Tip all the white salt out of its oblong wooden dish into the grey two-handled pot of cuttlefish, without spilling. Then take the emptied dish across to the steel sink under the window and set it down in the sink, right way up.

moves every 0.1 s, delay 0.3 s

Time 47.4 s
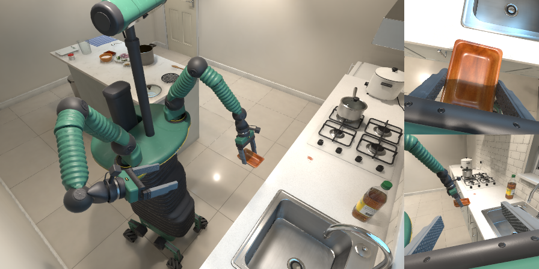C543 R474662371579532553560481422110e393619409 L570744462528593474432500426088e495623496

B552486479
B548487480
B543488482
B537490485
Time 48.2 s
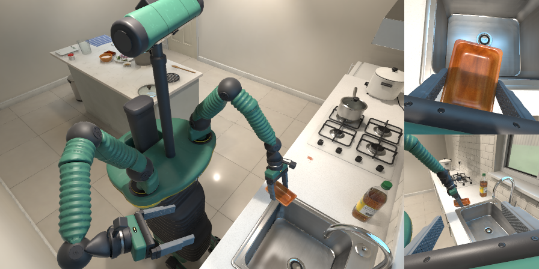C543 R489662329585531542549482415110e416619376 L596744407524593471423500436088e529623447

B506498498
hold
hold
hold
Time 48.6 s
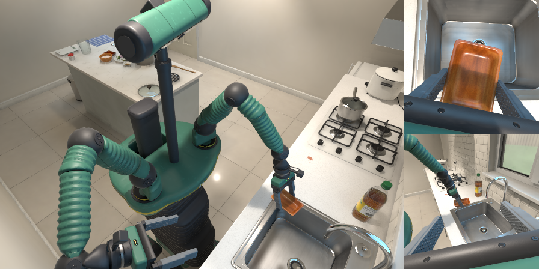C543 R491662323586531541548482414110e419619371 L599744399524593471422500437088e533623441

hold
hold
L510507496500499500500
L520515492500498500500
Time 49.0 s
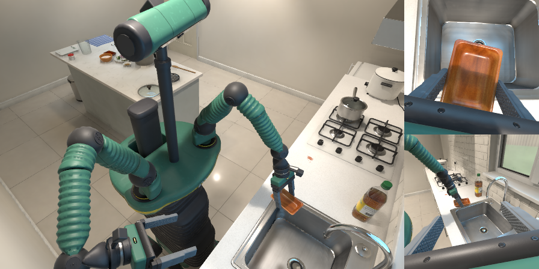C543 R490661324586531541548481414110e419619371 L599744400524592470422500437088e533623441

L529525488500497500500
L534532486499495499500
L534537485499495499500
L532539486499495499500
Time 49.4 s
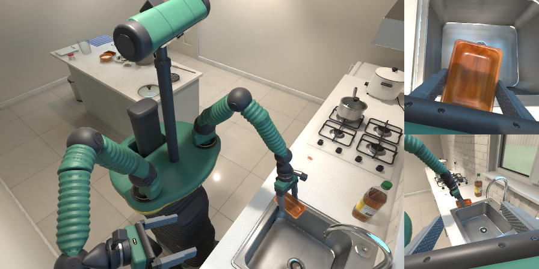C543 R490662324586531541548481414110e418619371 L604749397524593471423500436088e537627438

L528542487499495499500
L525544489499495499500
L522546490499495499500
L520547491499495499500
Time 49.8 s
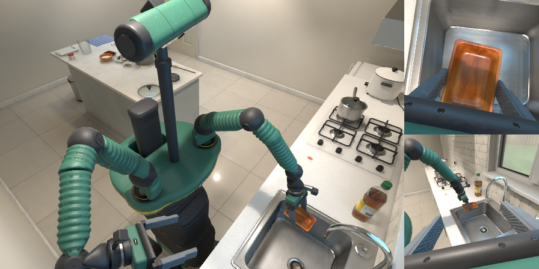C543 R491662324586532541548481414110e418619371 L619766390526593473428500431088e549643428

L517549492499495499500
L514550494499495499500
L511551495
L509551496499498499500
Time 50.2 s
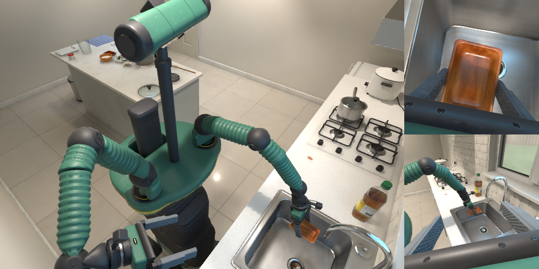C543 R491662324586532541548481414110e418619371 L628787385527593475433500426088e557663421

L507549498
L504545499
L502535500
L501525500
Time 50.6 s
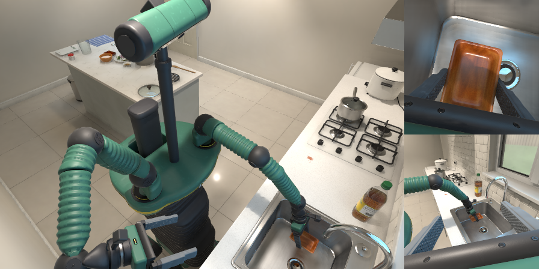C543 R491662324586532541548481414110e418619371 L632809383528593476436500423088e561687419

L501516501
L500512502
L500508501
L500506501
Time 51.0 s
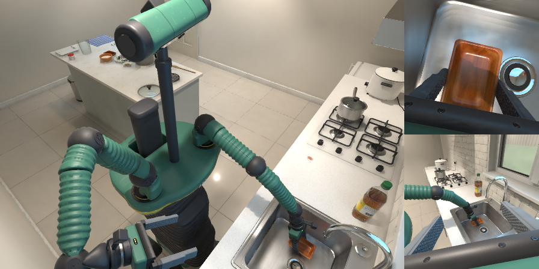C543 R491662324586531541548481414110e418619371 L633824382529593476436500423088e561708422

hold
L499502502
hold
hold
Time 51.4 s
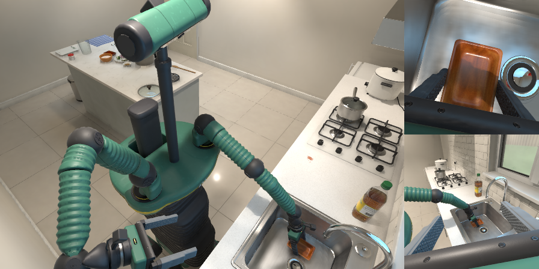C543 R490661324586531541548481414110e418619371 L633827382529593476436500423088e561711424

L499502502500500500522
hold
hold
hold
L499496501
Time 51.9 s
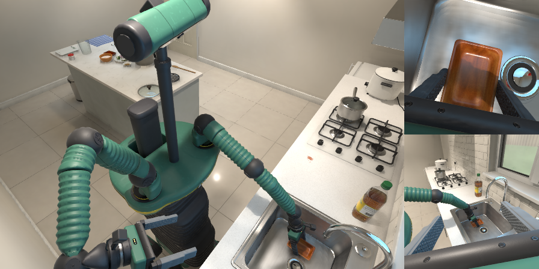C543 R490662324586531541548481414110e418619371 L633827382529593476436500423093e561712424

L498484502
L497470504
L495456506
L492447508
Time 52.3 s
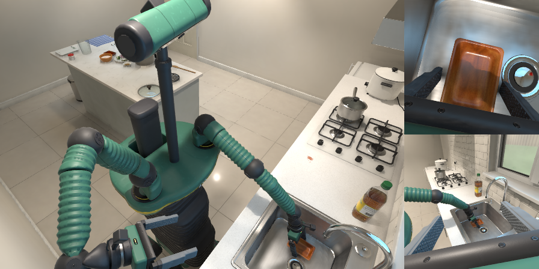C543 R491662324586531541548481414110e418619371 L633828382529593476436500423110e561712424

L489443510
L487444512
L485445514
L484447516
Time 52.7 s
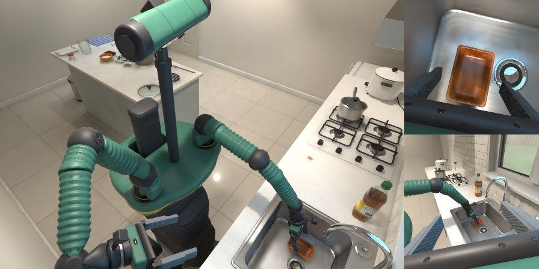C543 R491662324586531541548481414110e418619371 L631811384530592475436500423110e563690421

L481449519
L478453521
L478461520
L482471517
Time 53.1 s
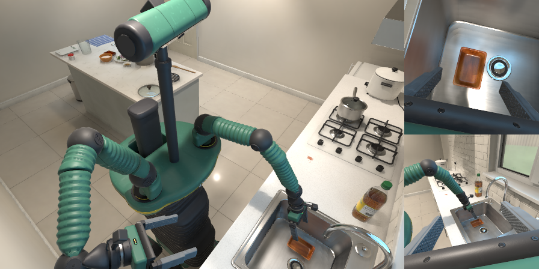C543 R491662324586531541548481414110e418619371 L624785389530592475436500423110e558658426

L490484511
L496495505
hold
hold
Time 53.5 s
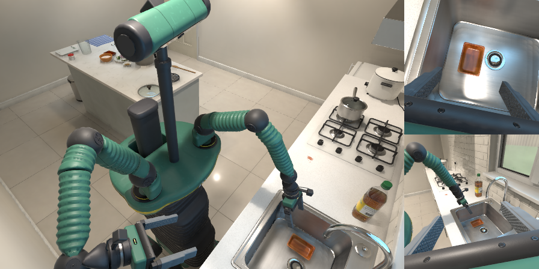C543 R490662324586531541548481414110e418619371 L617771396530592475436500423110e554645431

hold
hold
L500498503
hold
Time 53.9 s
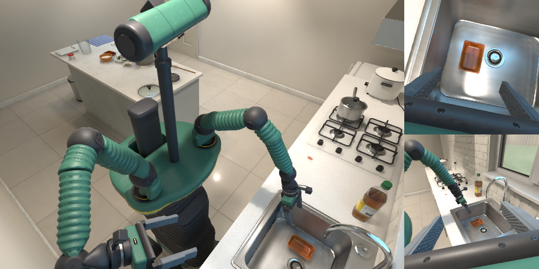C543 R491662324586531541548481414110e418619371 L616770396529593476436500423110e553644431

L501498502
hold
hold
hold
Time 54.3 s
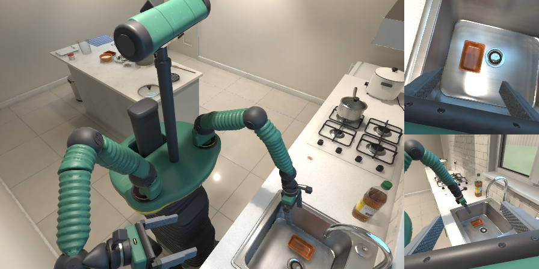C543 R491662324586531541548481414110e418619371 L616770397529593476436500423110e553644431

hold
hold
hold
hold
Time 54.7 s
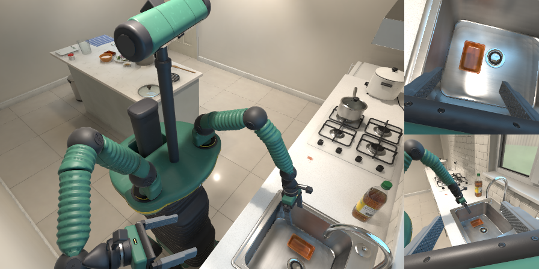C543 R491662324586531541548481414110e418619371 L616770397529593476436500423110e553644431

hold
hold
hold
hold
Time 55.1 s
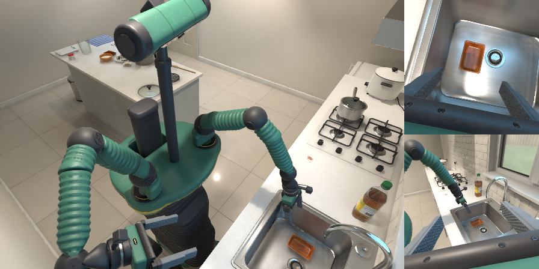C543 R491662324586531541548481414110e418619371 L616770397529593476436500423110e553644431

hold
hold
hold
hold
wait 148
done
